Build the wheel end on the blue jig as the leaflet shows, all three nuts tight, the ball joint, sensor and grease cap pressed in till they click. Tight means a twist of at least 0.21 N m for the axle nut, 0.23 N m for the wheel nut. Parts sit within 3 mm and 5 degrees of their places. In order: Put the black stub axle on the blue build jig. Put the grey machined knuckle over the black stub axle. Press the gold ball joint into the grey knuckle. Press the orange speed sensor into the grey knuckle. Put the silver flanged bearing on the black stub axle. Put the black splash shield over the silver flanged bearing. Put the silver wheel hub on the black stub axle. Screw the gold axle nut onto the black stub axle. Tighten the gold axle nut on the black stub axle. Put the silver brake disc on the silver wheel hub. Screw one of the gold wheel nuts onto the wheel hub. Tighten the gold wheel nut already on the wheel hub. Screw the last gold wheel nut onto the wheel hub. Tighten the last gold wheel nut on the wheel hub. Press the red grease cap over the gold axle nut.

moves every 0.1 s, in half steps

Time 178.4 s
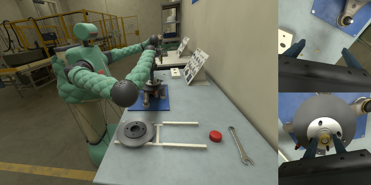C527 R515595490500600500513500599046e475559372 L530583555500600500400500492110e504553675

R497498501500438500500
R498496499500438500500
R498496499500438500500
R496498498500438500500
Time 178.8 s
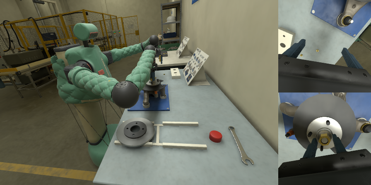C527 R515595490500600500467500594046e476560373 L530583555500600500400500492110e504553675

R496498498500438500500
R496498498500438500500
R498498499500438500500
R498498499500438500500
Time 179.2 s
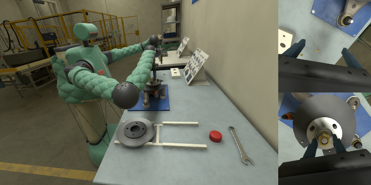C527 R515595490500600500427500569046e476562373 L530583555500600500400500492110e504553675

R499496497502440501500
R496496498502440501500
R496498498500438500500
R498498499500440500500
